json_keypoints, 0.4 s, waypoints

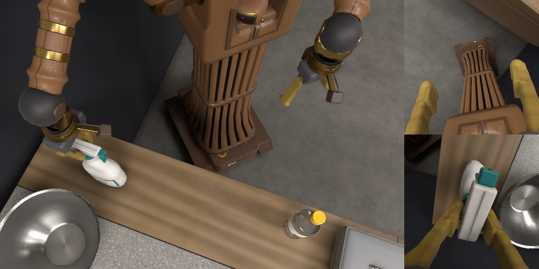R 331 -574 256, 0 0 -100, 70 -71 0, 23. L 429 -37 281, 0 0 -100, 0 -100 0, 100. Camera 681 -442 970, -34 17 -93, 42 91 1
{"right": {"points": [331.5, -574.0, 376.2, 316.0, -558.6, 256.2, 346.3, -589.2, 256.1]}, "left": {"points": [429.6, -37.4, 400.5, 429.4, -97.0, 280.3, 429.4, 23.0, 280.7]}}

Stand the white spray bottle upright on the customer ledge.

{"right": {"points": [332.0, -573.2, 373.0, 324.7, -566.0, 253.0, 338.8, -580.3, 253.0]}, "left": {"points": [429.0, -36.6, 400.5, 428.9, -96.3, 280.4, 429.0, 23.7, 280.7]}}
